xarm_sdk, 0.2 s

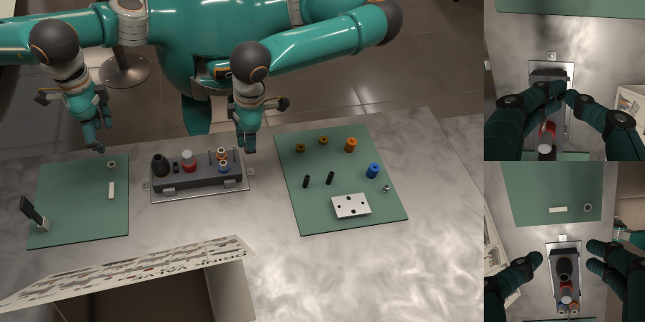R 446 -292 205, 0 1 -100, -100 1 0, 48, tips 0 -33 146, 12 32 146, -12 32 147. L 482 14 155, 0 -1 -100, 100 0 0, 0, tips 0 7 145, 12 -6 147, -12 -10 147. Base. Camera 979 -81 821, -56 9 -82, 16 99 1
right.set_servo_cartesian([446.1, -292.1, 205.5, 179.8, 0.5, -90.8])
right.set_gripper_position(322)
right.move_thumb(0.0, -33.0, 145.5)
right.move_index(11.5, 31.8, 146.5)
right.move_middle(-11.5, 32.1, 146.9)
left.set_servo_cartesian([481.5, 13.7, 155.2, -179.9, 0.3, 90.2])
left.set_gripper_position(0)
left.move_thumb(0.0, 7.5, 145.4)
left.move_index(11.5, -5.9, 146.6)
left.move_middle(-11.5, -10.2, 146.8)
base.move(0.0, 0.0, 0.0)

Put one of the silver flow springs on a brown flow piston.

right.set_servo_cartesian([446.2, -292.2, 205.5, 179.8, 0.5, -90.7])
right.set_gripper_position(325)
right.move_thumb(0.0, -33.2, 145.5)
right.move_index(11.5, 31.2, 146.4)
right.move_middle(-11.5, 31.9, 146.9)
left.set_servo_cartesian([461.6, -10.3, 156.2, -179.9, 0.3, 90.2])
left.move_thumb(0.0, 3.8, 143.8)
left.move_index(11.5, -4.5, 145.8)
left.move_middle(-11.5, -5.5, 145.0)
base.move(-0.2, 0.1, 0.0)
